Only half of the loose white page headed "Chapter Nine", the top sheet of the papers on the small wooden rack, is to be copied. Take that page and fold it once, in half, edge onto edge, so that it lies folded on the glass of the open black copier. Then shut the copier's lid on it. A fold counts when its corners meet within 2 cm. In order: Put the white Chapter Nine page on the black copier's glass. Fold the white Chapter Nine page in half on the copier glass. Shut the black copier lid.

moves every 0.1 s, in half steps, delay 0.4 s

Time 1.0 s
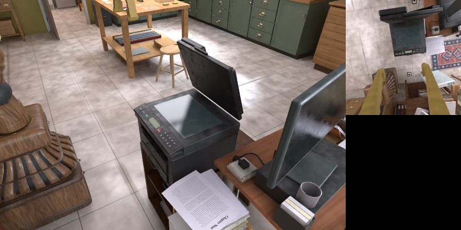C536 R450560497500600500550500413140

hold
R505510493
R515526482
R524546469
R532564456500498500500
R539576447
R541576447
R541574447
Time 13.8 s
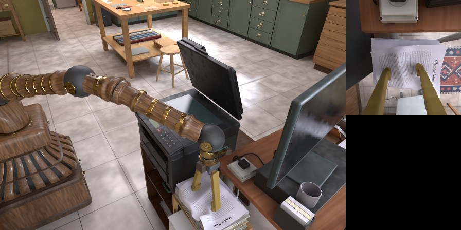C536 R528721403500600500561500420100

R509502507
R507502505500500500516
R506502503
R504502503
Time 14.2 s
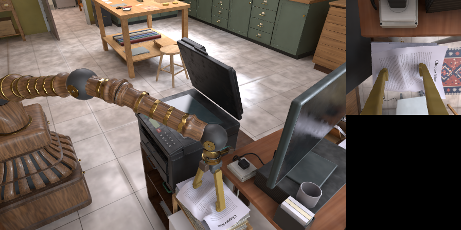C536 R531722404500600500560500420121

hold
hold
R500500500
hold
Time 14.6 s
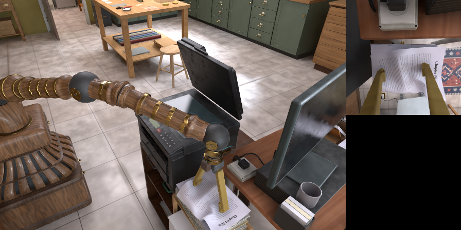C536 R532722405500600500560500420140

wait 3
R500490500
R500480500
R500466500
R500458500
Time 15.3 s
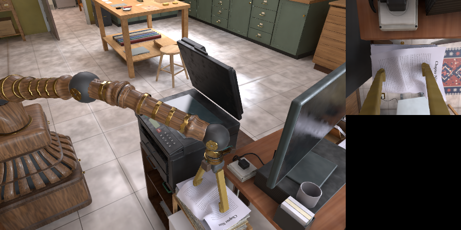C536 R532722405500600500560500420140

R505446495
R510442489
R508452489
R505470493
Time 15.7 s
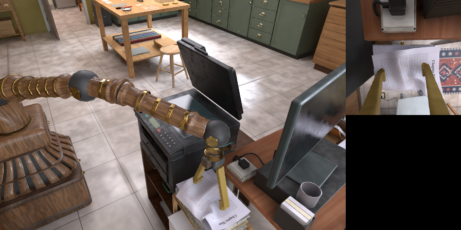C536 R532717405500600499560500420140

R503484496
hold
hold
hold
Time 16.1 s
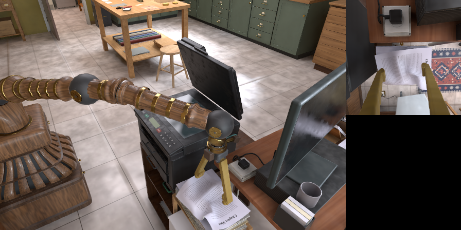C536 R534706403500600499560499420140

R493504493500500500492
R484510486500500500477
R475516478
R469520476500500500471
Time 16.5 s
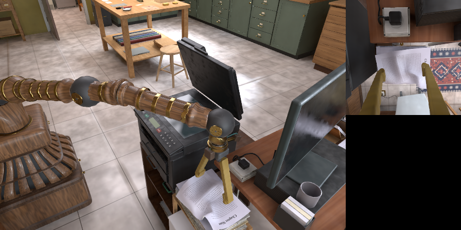C536 R534705403500600500560500420140

R473524478
R482528485
R491530495
R498532500
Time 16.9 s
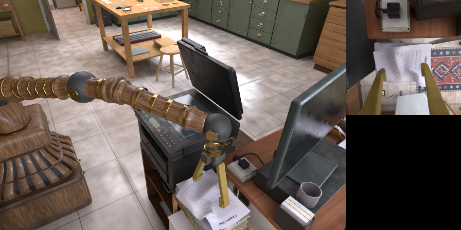C536 R530708399500600500560500420130

R500532500
R500526500
R500520500
R500518500
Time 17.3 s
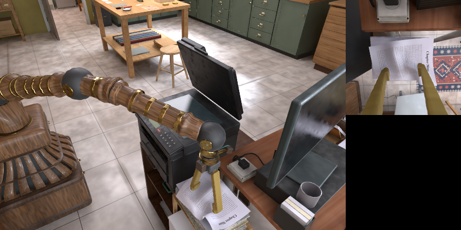C536 R526715397500600500560500420111

R500512500
R500506502
R500504502
hold
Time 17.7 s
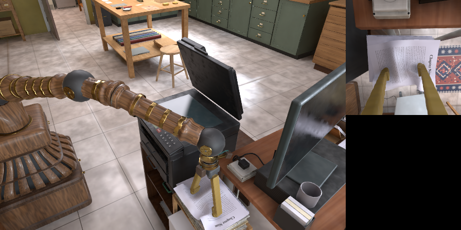C536 R526720397500600500560500420111

hold
hold
R500504500500500498500
hold
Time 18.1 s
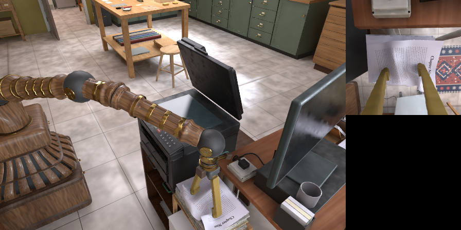C536 R526721397499600500560500420111

R500508500
R500508500500500500506
R500510500
hold
hold
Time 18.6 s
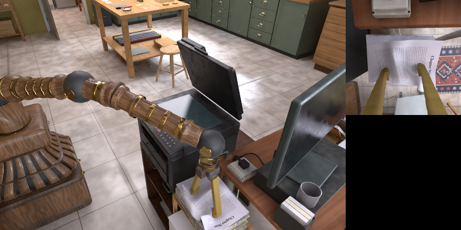C536 R526721397500600500560500420111

R500508500
hold
R500508500500500500506
R500510500
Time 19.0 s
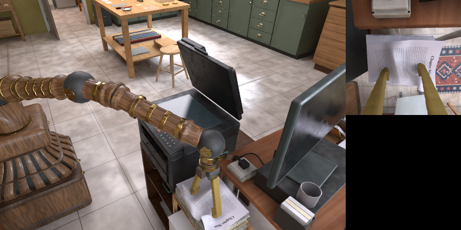C536 R526721397500600500560501420111

hold
hold
R500510502500500498507
R500512502
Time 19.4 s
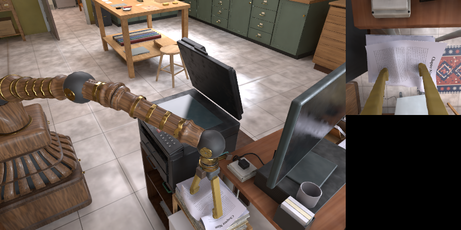C536 R527722397500600500560501420120

R498510500
hold
R498510500498500500506
hold
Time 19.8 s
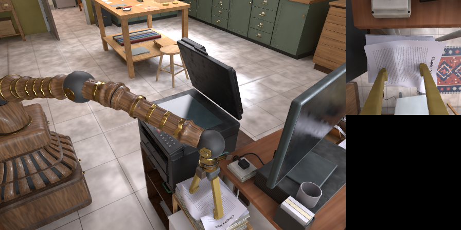C536 R527722397500600500560500420128

R500510502
hold
R500510502500500500506
hold
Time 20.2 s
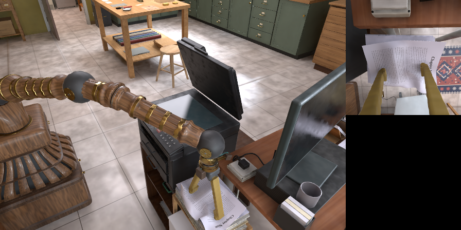C536 R526722396500600500561500420134

hold
hold
R500508502500502500500
R501510504500504500500
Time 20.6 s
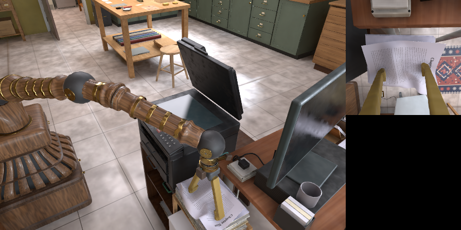C536 R527722397500600500561500420139

R505510507500504500500
R507510509500506500500
R509510511500506498500
R508510513500506498500
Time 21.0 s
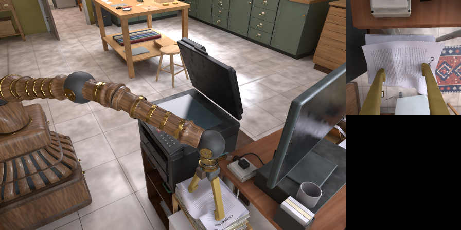C536 R527722397500600500560500420140

R510510513500508500500
R510510513500508500500
R509510511500508500500
R509510511500508500500
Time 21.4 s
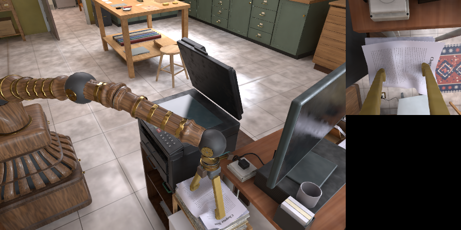C536 R528722398500600500557500418140

R510510513500506500500
R509510511500506500500
R507510511500506500500
R507510509500506500500
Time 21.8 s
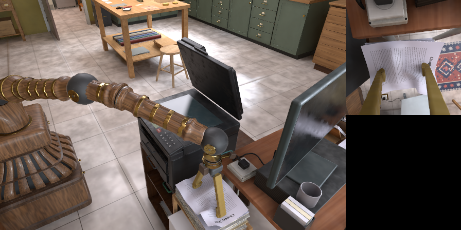C536 R530722401500600500552500415140

R505510507
hold
hold
hold
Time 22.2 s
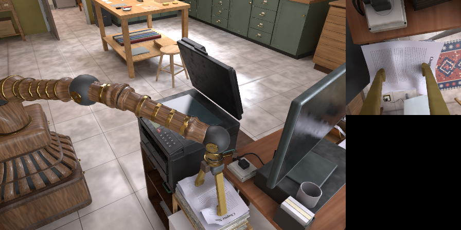C536 R532722403500600500548500412140

R500498502500500500497
R500486502500500500490
R500466502500500498490
R498454498500500500490
R488456486500502500485
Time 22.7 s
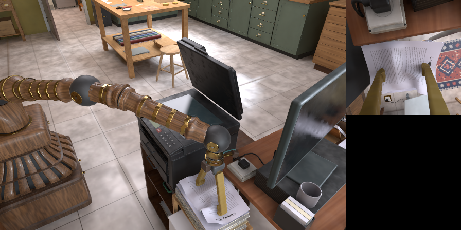C536 R532722403500600500547500412140

R475470475500502500481
R465478463500500500500
R461494459500500500478
R467504463500500500500
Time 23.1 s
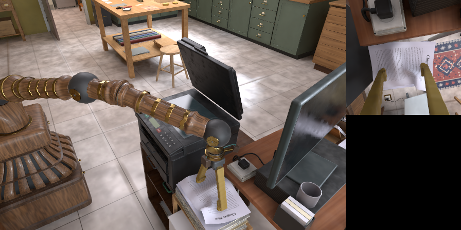C536 R532715403500600500547500412130

R477516477
R490524487
R497530496
R498528500
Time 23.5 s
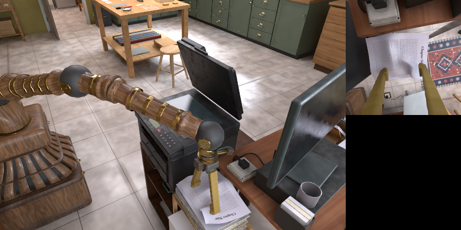C536 R524712395500600500547500412114

R500518500
R500516500
R500516500
R500514500
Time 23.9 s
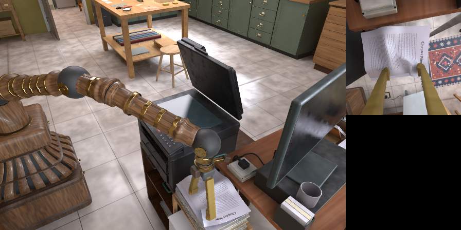C536 R522718393500600500547500412108

R498514502
R498514502
hold
hold
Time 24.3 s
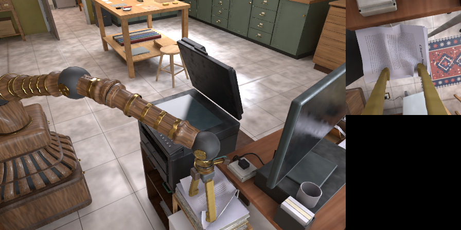C536 R522720393501600499547499412108

hold
hold
hold
hold
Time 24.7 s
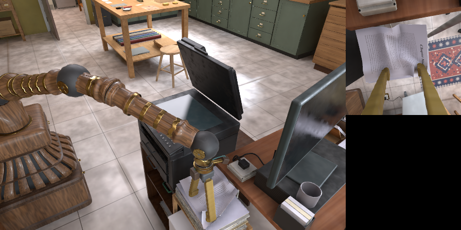C536 R523721393501600498547498412108

hold
R498512500504500503506
R498512498
R501510496503500504513
R501510494
R501512494504500503519
R501510494
R501506494502500502513
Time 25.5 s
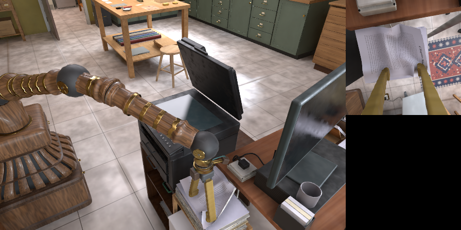C536 R523721392502600499547498412108

R503506494
R503508494500500500508
R503508496
R503510496
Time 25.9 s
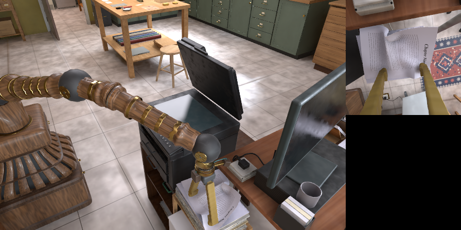C536 R523722391501600500547499412128

hold
R500512500
hold
hold
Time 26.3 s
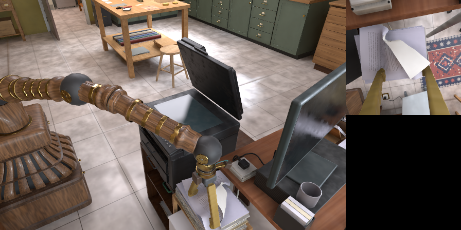C536 R524722390500600500547500412140

hold
R500506500
R500498500
R500486500
R500474500
R500460500
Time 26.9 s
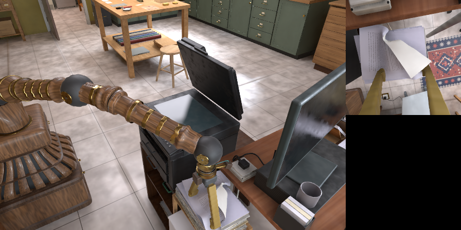C536 R524722390500600500547500412140

R500452502
R500444502
R500444500
R500454500
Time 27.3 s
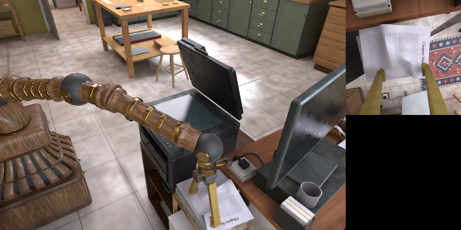C536 R524719389500600500547500412140

R498472500
R500488500
R500496500
hold
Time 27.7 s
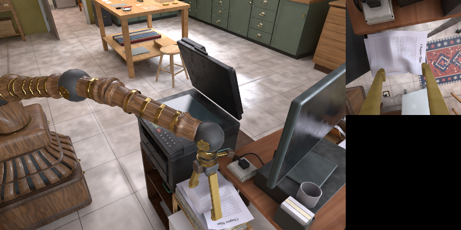C536 R524707390500600500547499412140

hold
R505502507500500500493
R512504514500502500477
R519506521500506500500
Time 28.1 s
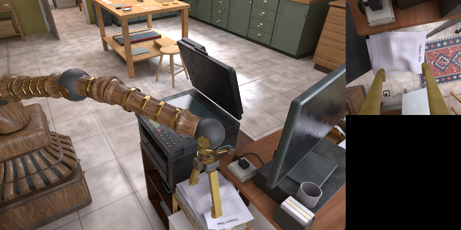C536 R524704390500600500547500412140

R525506525500508500461
R527506528500508500500
R527510528500508500460
R527510528500508500460
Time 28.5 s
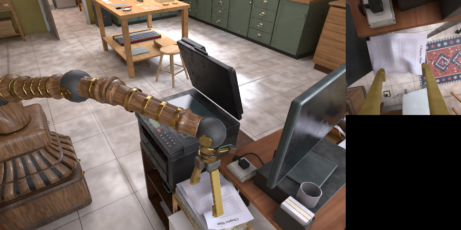C536 R526705392500600500546500411140

R525512527502506500462
R516522516
R505536505500502500500
R502534500
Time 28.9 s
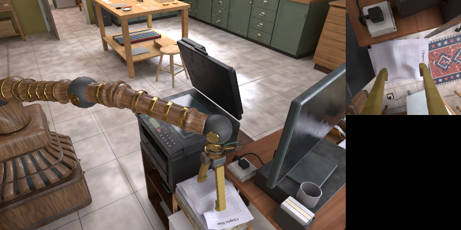C536 R532707398500600499540499408118

R502530500
R500528500
R500526500
R500520500
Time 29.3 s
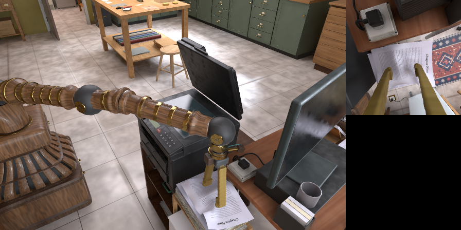C536 R535713401500600500537500407085

R500516500
R500512500
R500508500
R500506500
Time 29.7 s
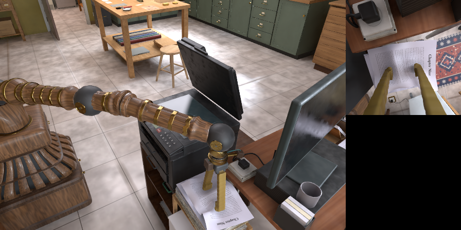C536 R535719401500600500537500407085

hold
hold
hold
hold
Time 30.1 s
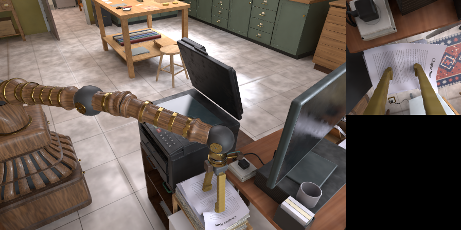C536 R535721401500600500537500407085

hold
hold
hold
hold
R498504500500500500490
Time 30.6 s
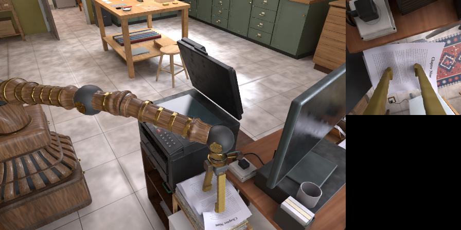C536 R535721401500600500537500407085

hold
R496504499502500500490
hold
R494504499502500500490
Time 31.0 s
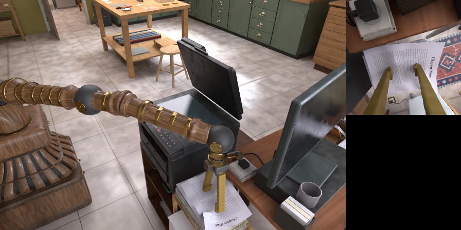C536 R535721401500600500537500407085

R494504499502500500490
R494504499500500500490
R494504499500500500490
R494506499502500500490
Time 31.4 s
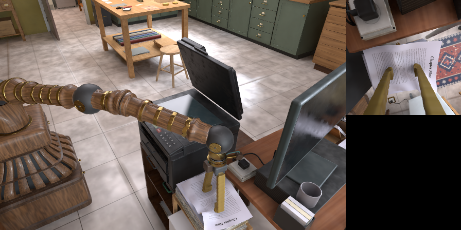C536 R535721400500600500537500407077

R496506499502500500490
R498506502502500500490
R498508502502500500490
R498508500500500500490
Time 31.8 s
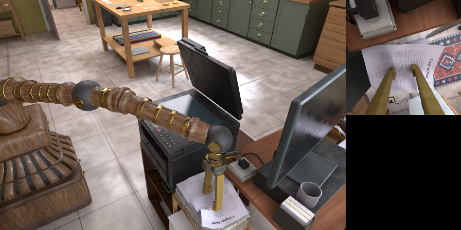C536 R534720400500600499538499407062

R498506502500502500490
hold
R498508500502500500500
hold
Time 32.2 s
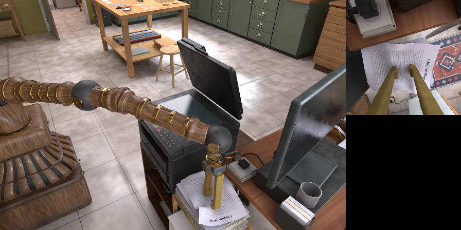C536 R533720400500600500538499407044

hold
hold
hold
hold
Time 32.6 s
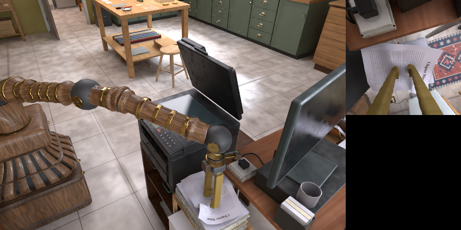C536 R533720400500600500538499407035

R500510502
R500514502
R500516500
R500516500502500500508
hold
R500516502500500500500
hold
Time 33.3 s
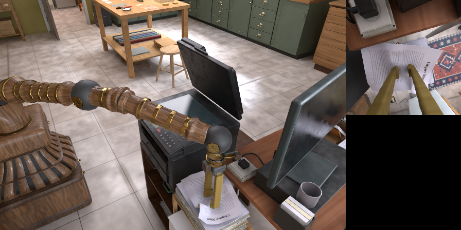C536 R533720400500600500538500407035

hold
R500514502
R498514502500500500509
hold
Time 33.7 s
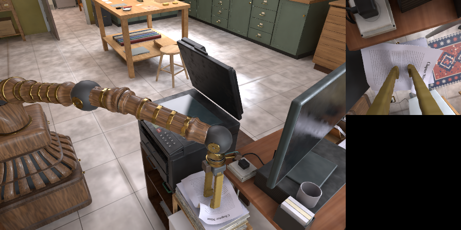C536 R533720400500600499538499407035

R500516500
R500516500
R498516502500500500509
hold
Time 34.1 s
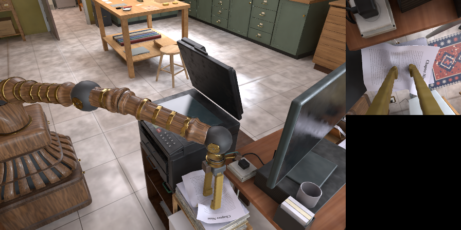C536 R533720400500600500538500407047

hold
R500516500
hold
hold
